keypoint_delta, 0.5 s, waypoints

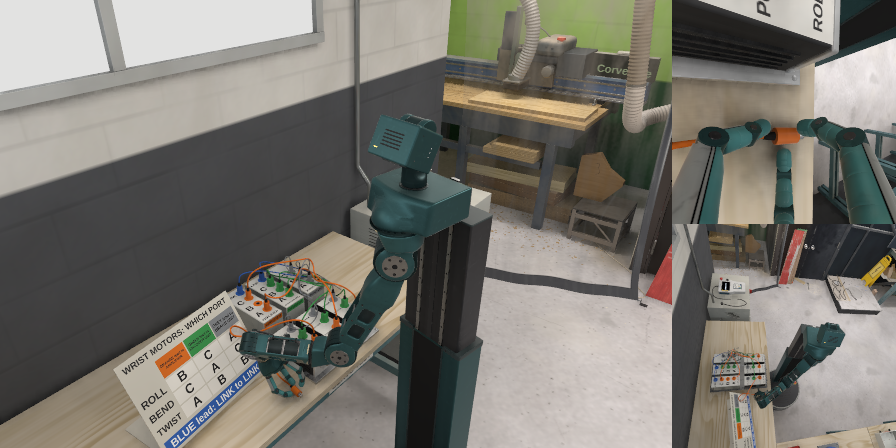R -162 1225 1179, 55 83 -8, 30 -29 -91, 35, tips 0 -26 152, 22 13 152, -22 13 153. Base. Camera 1252, -1 48 88, 100 2 0

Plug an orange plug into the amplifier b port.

R485513513538477471513476477t500501500i499499500m502499499 B500500500
